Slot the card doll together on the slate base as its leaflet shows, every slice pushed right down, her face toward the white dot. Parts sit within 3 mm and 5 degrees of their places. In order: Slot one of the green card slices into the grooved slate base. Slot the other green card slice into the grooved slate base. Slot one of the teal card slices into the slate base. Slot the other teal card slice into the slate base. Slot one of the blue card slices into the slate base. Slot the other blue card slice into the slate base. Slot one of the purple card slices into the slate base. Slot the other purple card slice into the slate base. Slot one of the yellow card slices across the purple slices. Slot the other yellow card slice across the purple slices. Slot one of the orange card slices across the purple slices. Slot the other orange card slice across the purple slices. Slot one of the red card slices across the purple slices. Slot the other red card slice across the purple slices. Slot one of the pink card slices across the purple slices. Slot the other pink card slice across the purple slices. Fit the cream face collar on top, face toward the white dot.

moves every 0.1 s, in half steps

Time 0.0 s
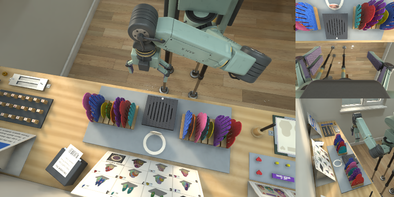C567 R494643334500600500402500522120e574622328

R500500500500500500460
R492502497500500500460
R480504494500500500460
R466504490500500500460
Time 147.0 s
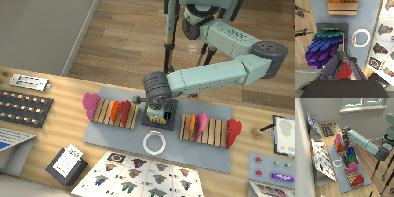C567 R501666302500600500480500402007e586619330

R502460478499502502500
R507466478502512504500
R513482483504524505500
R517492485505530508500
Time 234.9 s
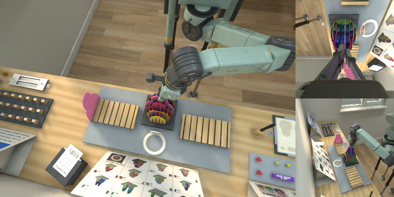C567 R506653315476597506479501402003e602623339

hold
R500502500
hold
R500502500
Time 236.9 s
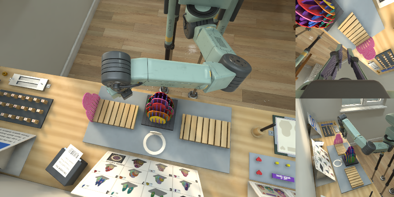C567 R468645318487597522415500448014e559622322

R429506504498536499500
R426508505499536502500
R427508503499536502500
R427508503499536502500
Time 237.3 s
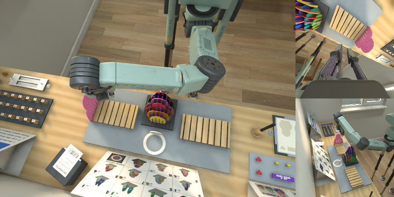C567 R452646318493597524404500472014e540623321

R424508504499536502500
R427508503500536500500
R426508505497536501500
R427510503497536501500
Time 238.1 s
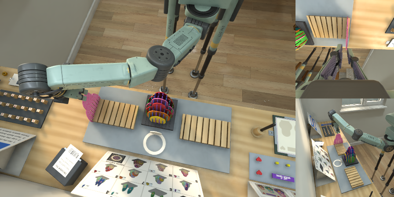C567 R425653320505597525402500518014e503625334

R479530499499510502500
R492518497
hold
hold
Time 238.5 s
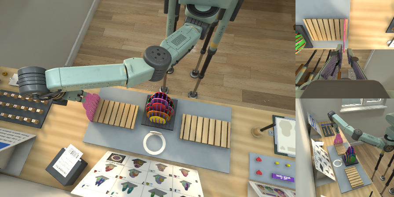C567 R424656320505597525402499521014e500627335

R500500500
hold
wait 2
R500502500
R500506500
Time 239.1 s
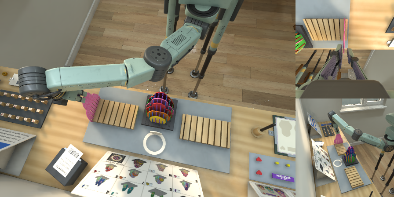C567 R424656320505597525402499521014e500627335

R500510500
R500512500
R500512500
R502512501
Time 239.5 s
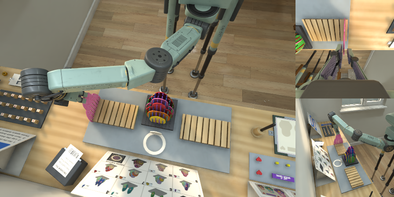C567 R424659320505597525402499521014e501628334

R501512503
R501512503
R500512500498500499500
R500510500
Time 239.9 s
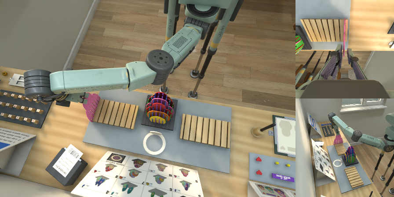C567 R424661320505597524402500521014e502629333

R500506500
hold
hold
hold
R500500500500500500486
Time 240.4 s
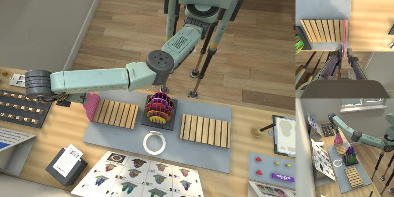C567 R424662320505597524402500521014e502629333

hold
hold
hold
hold
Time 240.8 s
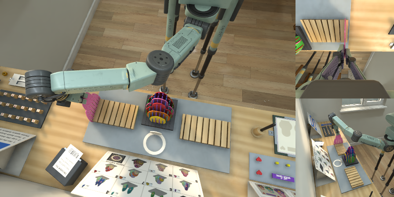C567 R424662320505597524402500521003e502629333

hold
hold
hold
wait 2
R500482500
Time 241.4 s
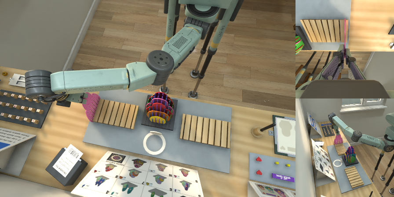C567 R424662320505597524402500521003e502630333

R500462500
R500440500e480462532
R501430503501498498500e479444541
R506430502500492500500e489442536
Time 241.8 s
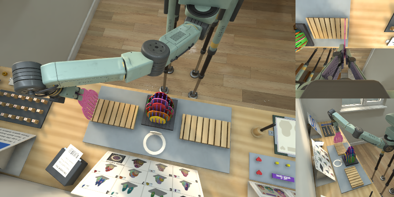C567 R424650320505597525402500520002e499623338

R511440502500484500500e506452520
R516454501500474500500
R519462500500470500500
R519466500500468500500
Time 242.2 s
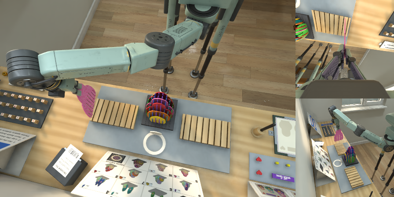C567 R427641320501597524400500504002e503615340

R519466500500466500500
R521466501500466500500
R521468501500468500500
R523466501500468500500
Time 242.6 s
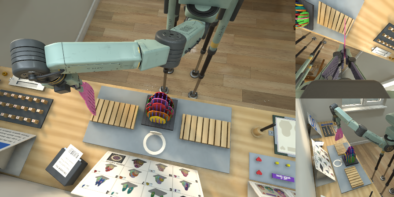C567 R431633320495597523403500478002e511610337

R525468502502468501500
R528468501502466501500
R532466502500466500500
R537464502500468500500e548484492
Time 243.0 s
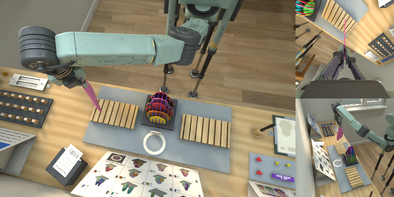C567 R437627321489597521411500455002e520605336

R541464502500468500500e551492487
R545468500501468498500e549496486
R547468501501466498500e550494489
R546466503503466499500e549496491
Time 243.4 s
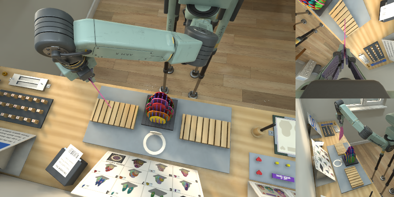C567 R446620321484597518424500435002e531603334

R546464503502468501500e548496492
R547468501500468500500e544496495
R548470500501468498500e544496497
R552470500501468498500e547496497
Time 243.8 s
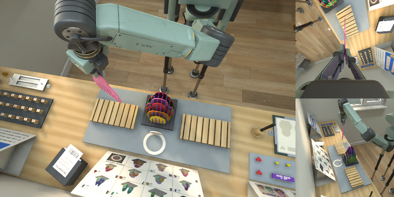C567 R456613321480597515441500420002e541603332

R559470500500468500500e554496497
R568474501500470500500e564496500
R574476500501472498500e566496504
R575478501501472498500e567496507
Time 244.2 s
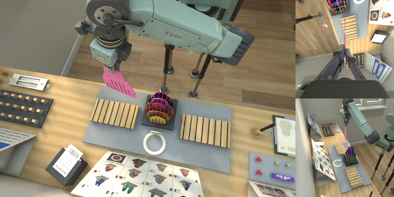C567 R470607322477597509460499409002e553602332

R578480500501470498500e569496511
R578482500501470498500e570498513
R579486498501472498500e570498516
R580494497500484500500
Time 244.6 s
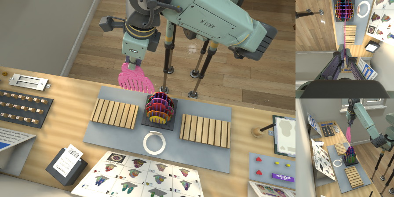C567 R486604322476597505479499402002e568601335

R581502492500494500500
R580508489
R577510490
R563510495
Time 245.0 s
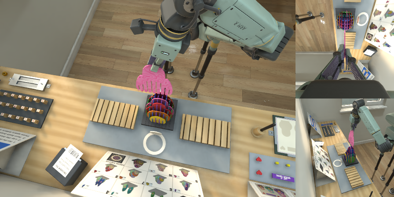C567 R503606320475597504480499402002e581605337

R543508496
R520504498
R508502498501500498500
hold
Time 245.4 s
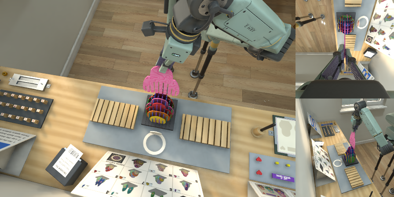C567 R507607319476597505480500402002e586607338

hold
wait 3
R498502499
R498506499
R499512497502502501500
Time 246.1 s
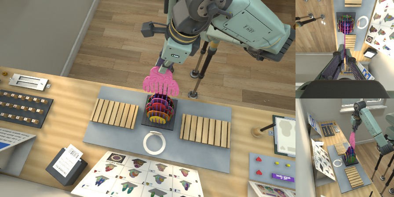C567 R506607319476597505480500402002e586607337

R501512498
R501512498
R500512500
R500512500
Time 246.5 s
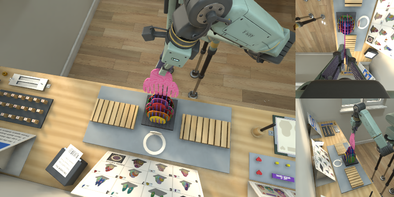C567 R506610319476597506479500402002e587609337

R500512500
R500512500
R499512502
R500512500
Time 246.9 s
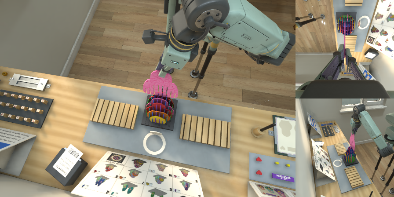C567 R506613319476597506479500402002e588611336

R500512500
R501512498
R500512500
R500510500
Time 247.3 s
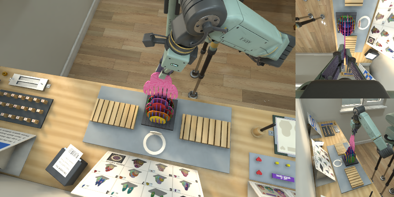C567 R506615319476597506479500402002e589612336

R500510500
R500512500
R500512500
R500512500
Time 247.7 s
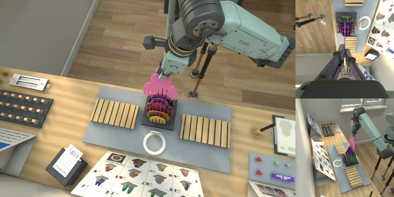C567 R506618319476597506479500402002e590614335

R500512500
R500512500
R500512500
R500512500
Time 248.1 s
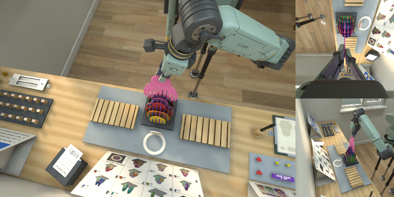C567 R506620319476597506479500402002e591615335

R500512500
R500512500
R500512500
R500512500
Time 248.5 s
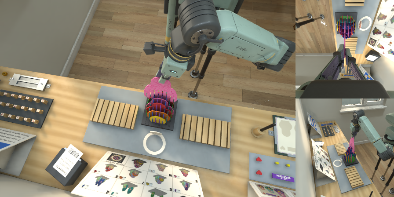C567 R506622319476597506479500402002e592616335

R500512500
R500512500
R500512500
R500512500
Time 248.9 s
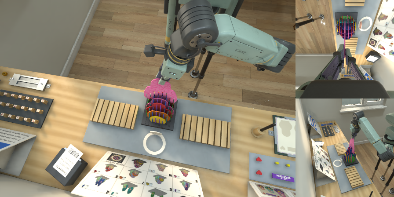C567 R506625319476597506479500402002e592618335

R500512500
R500512500
R500512500
R500510500
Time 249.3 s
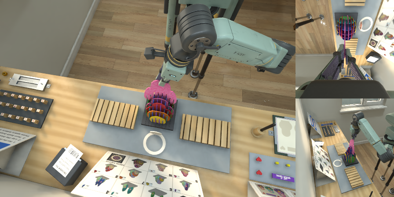C567 R506628319476597506479500402002e593619334

R500510500
R499512502
R499512502
R500512500
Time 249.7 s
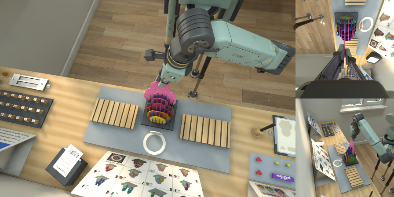C567 R506630319476597505479500402002e594621334

R500512500
R500512500
R500512500
R502512501
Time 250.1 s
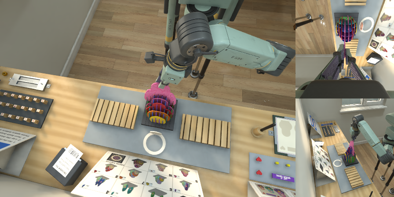C567 R506633319476597505479500402002e595622334

R502512501
R500512500
R500512500
R500512500
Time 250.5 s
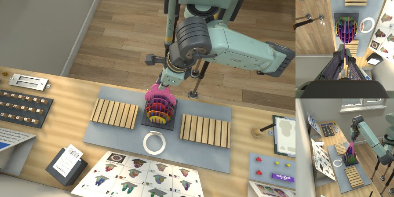C567 R506635319476597505479500402002e595624334

R500510500
R500512500
R500512500
R500512500
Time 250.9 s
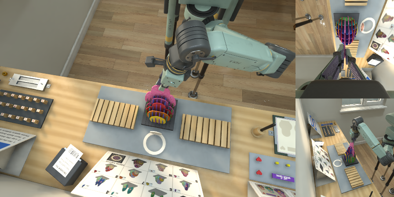C567 R506637319476597505479500402002e596625334

R500512500
R500512500
R500512500
R500512500e505500503
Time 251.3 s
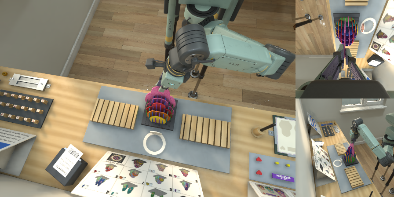C567 R506640319476597506479500402002e597626333

R499512502e507496507
R499512502e507494507
R500512500e507496507
R500512500e507496507
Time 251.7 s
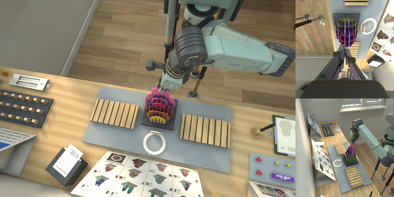C567 R506643319476597505479500402002e598625335

R500512500e507498507
R500512500e506496506
R500512500e505498503
R500512500
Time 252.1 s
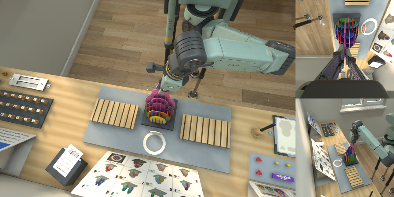C567 R506645319476597506479500402002e600625336

R500512500
R500512500
R499512502
R499512502
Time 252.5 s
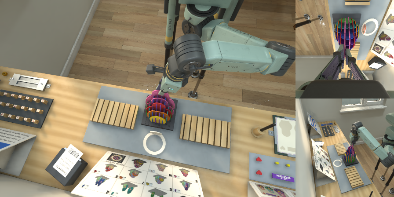C567 R506647319476597505479500402003e600626336

R500512500
R500512500
R500512500
R500512500
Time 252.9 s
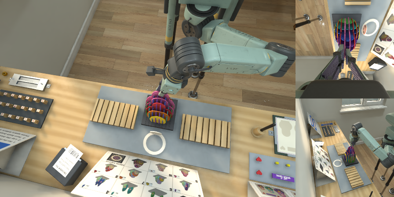C567 R506650319476597505479500402002e601627336

R500512500
R500512500
R499512502
R500510500
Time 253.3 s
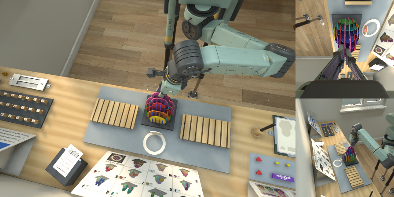C567 R506652319476597505479500402003e602629336

hold
hold
hold
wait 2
R499500502500500500514
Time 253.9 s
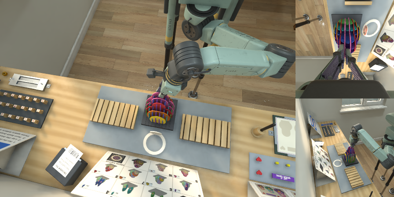C567 R506653319476597506479500402002e602629336

R499500502500500500508
hold
hold
R499502497
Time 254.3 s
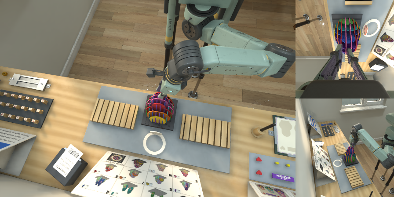C567 R506653320476597505479500402014e602629336

hold
R499496497
R499482494
R499470483
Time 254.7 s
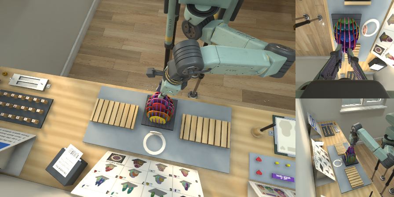C567 R506651319476597506479500402014e601628336

R500474460501500506500
R500486436502500508500
R500498426504500509500
R498504425501498510500
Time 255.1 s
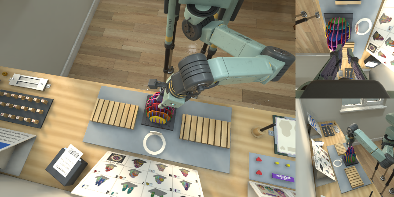C567 R506648306470595508479501402014e599629333

R497512427501498510500
R497524434501498510500
R497544448501500510500
R498562463501500510500
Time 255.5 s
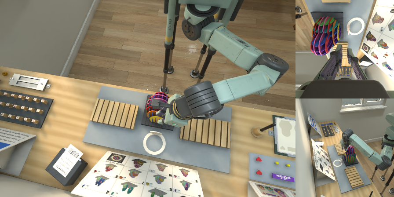C567 R505652294465593508479501402014e597636330

R498570473501500510500
R498574480501500510500
R500574486500498507500
R499576490501500506500
